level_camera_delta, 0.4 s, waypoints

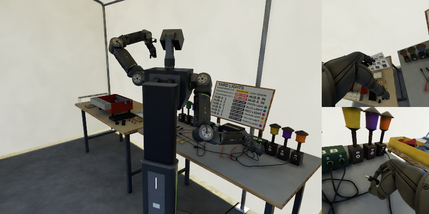R 628 685 1268, 15 85 50, 96 -2 -26, 2, tips 16 27 91, 16 46 92, 5 38 53, -9 36 47, -18 35 43. L -66 105 1854, 0 100 0, -38 0 -93, 81, tips 13 10 103, 18 -89 104, 3 -90 105, -11 -90 102, -24 -88 86. Base. Camera 1570, 0 28 96, 100 0 0

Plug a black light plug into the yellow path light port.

R519504506498528498498t501511494i501489493m500500500r500500500l501499501 L500500500 B500500500
